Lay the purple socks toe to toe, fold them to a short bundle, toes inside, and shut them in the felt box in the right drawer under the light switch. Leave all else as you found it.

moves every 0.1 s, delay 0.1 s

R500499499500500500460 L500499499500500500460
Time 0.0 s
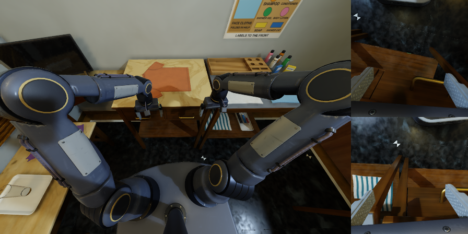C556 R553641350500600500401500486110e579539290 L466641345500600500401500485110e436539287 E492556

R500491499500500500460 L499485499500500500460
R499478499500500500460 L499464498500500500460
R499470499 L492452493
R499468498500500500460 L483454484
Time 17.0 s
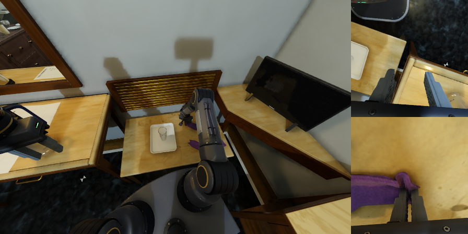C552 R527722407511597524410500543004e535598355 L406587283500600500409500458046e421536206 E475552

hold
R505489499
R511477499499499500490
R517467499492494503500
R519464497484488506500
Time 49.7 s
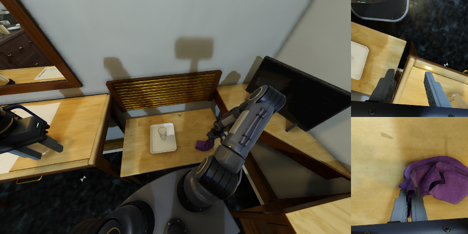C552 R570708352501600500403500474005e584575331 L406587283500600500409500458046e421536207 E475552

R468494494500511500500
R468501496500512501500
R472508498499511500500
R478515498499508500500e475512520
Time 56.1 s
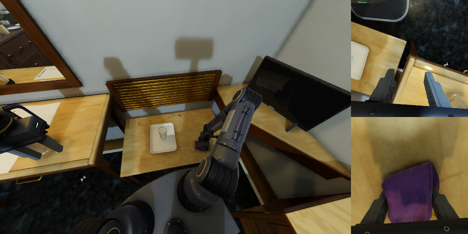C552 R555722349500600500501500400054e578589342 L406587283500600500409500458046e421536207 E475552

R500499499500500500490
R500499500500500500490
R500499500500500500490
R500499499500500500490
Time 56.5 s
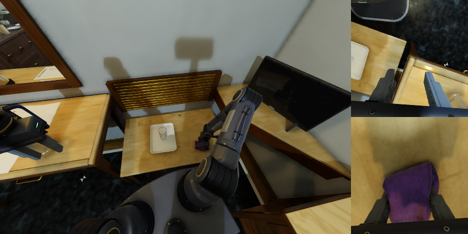C552 R555722350500600500501500400044e578589342 L406587283500600500409500458046e421536207 E475552

R500500499500500500490
R500500499500500500490
R500499499500500500490
R500499499501500500490
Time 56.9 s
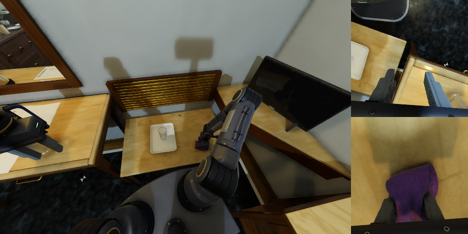C552 R555722349500600500501500400030e578589342 L406587283500600500409500458046e421536207 E475552

R500499500501500500490
hold
R500497500
R500486499
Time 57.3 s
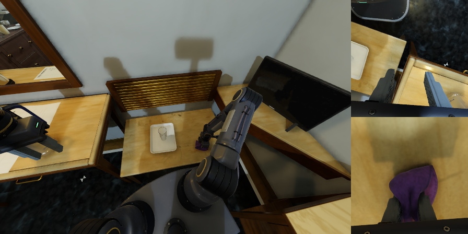C552 R555721349500600500501500400021e578588342 L406587283500600500409500458046e421536207 E475552

R499472499e499474490
R497460500e501465483
R495455499500500500504e502462478
R493450499e502460473
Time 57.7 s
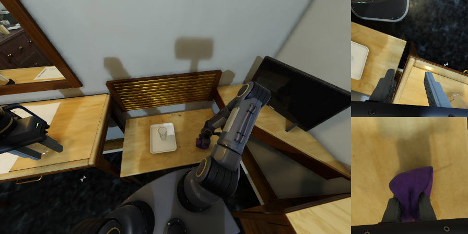C552 R554706349500600501501501400021e578574335 L406587283500600500409500458046e421536207 E475552

R491448499
R491447499499500500496
R490446499
R487447500500500500500
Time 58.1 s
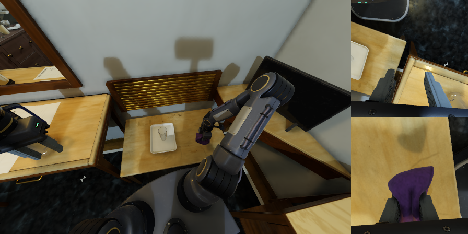C552 R550683349500600500501500400025e578557321 L406587283500600500409500458046e421536207 E475552

R484450500500502500500
R480451500500509500500
R477453500500517500500
R473455500500522501500
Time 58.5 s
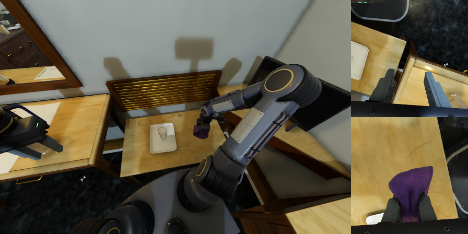C552 R541662350501600501488501401021e572545308 L406587283500600500409500458046e421536207 E475552

R469457500500525501500
R466457500499527500504
R465458500499527500500
R466459500500526500500
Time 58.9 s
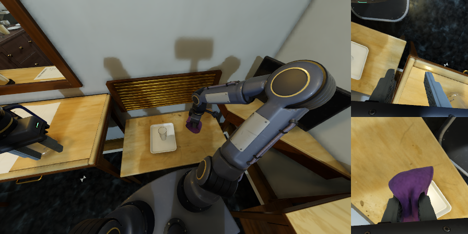C552 R528644350501600500451500413021e567539300 L406587283500600500409500458046e421536207 E475552

R466459500500526500500
R466460500500526501504
R465459500500527501504
R465458500500527500504
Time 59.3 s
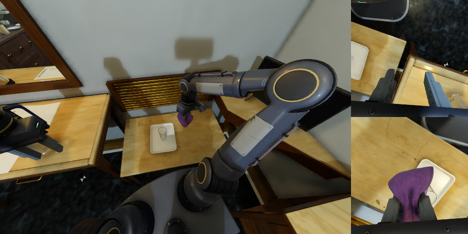C552 R513626350500600500422501438025e564537299 L406587283500600500409500458046e421536207 E475552

R468462500500525500495e495502512
R481477500500515500500
R493491500
hold
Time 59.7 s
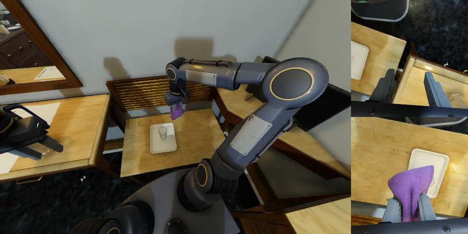C552 R504616350501600500409501458021e562538302 L406587283500600500409500458046e421536207 E475552

R501500499500500501500
hold
R501500499500500500504
hold
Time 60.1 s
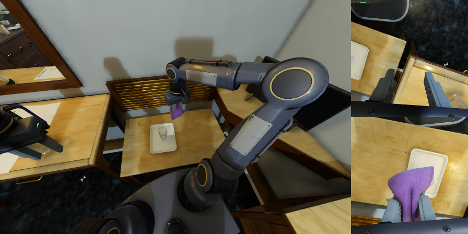C552 R504616350500600500409500458021e562538302 L406587283500600500409500458046e421536207 E475552

hold
hold
R501499500500500500504
R501499500500500500496
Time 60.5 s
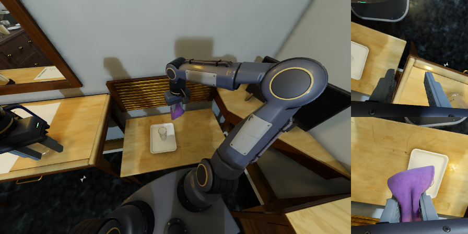C552 R504616350501600500409500458025e562538302 L406587283500600500409500458046e421536207 E475552

R500499499 B499500498
B497501495
B495502492
B494502490
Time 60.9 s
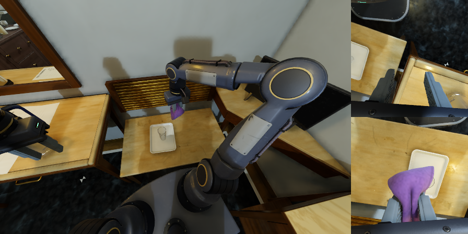C552 R504616350501600500409500458021e562538302 L406587283500600500409500458046e421536206 E475552

B494502488
B493502486
B492502484
R501499499500500500504 B491503483
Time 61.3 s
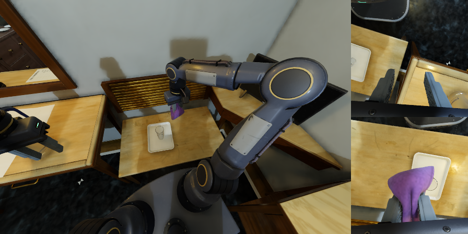C552 R504616350501600500409500458021e562538302 L406587283500600500409500458046e421536207 E475552

B491503484
B490503483
B491503483
R501500499500500500497 B492503484
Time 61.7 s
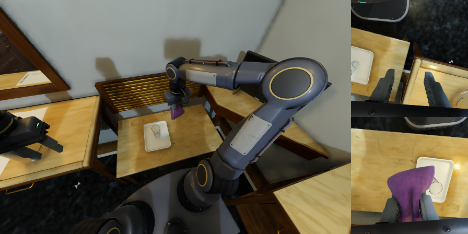C552 R504616350501600499409500458025e562538302 L406587283500600500409500458046e421536207 E475552

B492502486
R500500499500500500495 B493502488
B494502489
R500499500501500500490 B496502491
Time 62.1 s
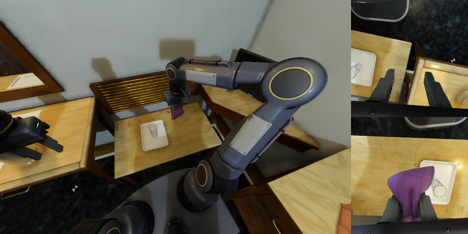C552 R504616350501600499409500458021e562538302 L406587283500600500409500458046e421536207 E475552

B497501494
R500499499500500500508
B498500496
B494502488
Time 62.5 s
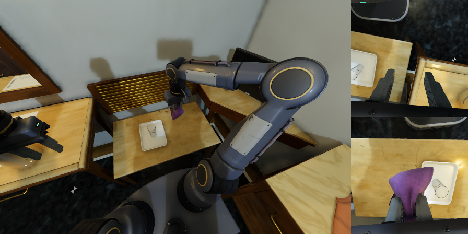C552 R504616350501600500409501458022e562538302 L406587283500600500409500458046e421536207 E475552

B487504477
B481507465
B475509455
B470510445
